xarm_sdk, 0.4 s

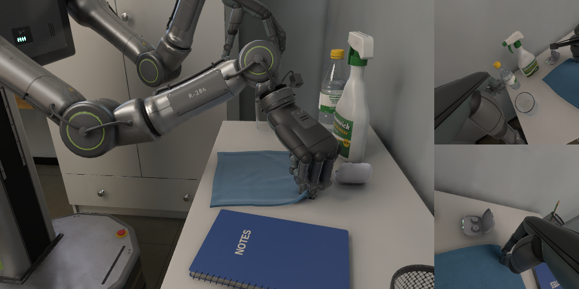R 836 -299 19, 0 0 -100, 77 -64 0, 0, tips 18 43 148, 20 60 149, 8 52 82, -12 48 73, -25 47 66. L 707 45 207, 0 0 -100, -100 0 0, 114, tips 18 13 147, 25 -124 148, 5 -124 149, -15 -125 145, -33 -123 122. Camera 757 -850 364, -15 89 -42, 99 15 -4
right.set_servo_cartesian([836.0, -298.9, 18.9, 179.8, 0.1, 50.0])
right.set_gripper_position(0)
right.move_thumb(17.7, 42.6, 148.2)
right.move_index(20.1, 60.2, 149.2)
right.move_middle(7.6, 51.8, 82.3)
right.move_ring(-11.6, 47.6, 73.1)
right.move_little(-24.8, 47.2, 66.5)
left.set_servo_cartesian([707.5, 44.9, 207.4, -180.0, 0.1, -90.0])
left.set_gripper_position(850)
left.move_thumb(17.9, 12.6, 147.0)
left.move_index(25.1, -124.1, 148.4)
left.move_middle(4.8, -124.5, 149.1)
left.move_ring(-14.9, -125.3, 144.7)
left.move_little(-33.4, -123.0, 122.4)

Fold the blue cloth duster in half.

right.set_servo_cartesian([830.0, -297.1, 30.7, 172.6, 0.0, 54.6])
right.move_thumb(22.6, 81.8, 129.6)
right.move_index(27.8, 21.9, 127.4)
right.move_middle(7.6, 51.7, 77.1)
right.move_ring(-11.5, 48.8, 68.6)
right.move_little(-24.7, 47.2, 63.5)
left.set_servo_cartesian([707.7, 44.5, 207.3, -180.0, 0.0, -90.1])
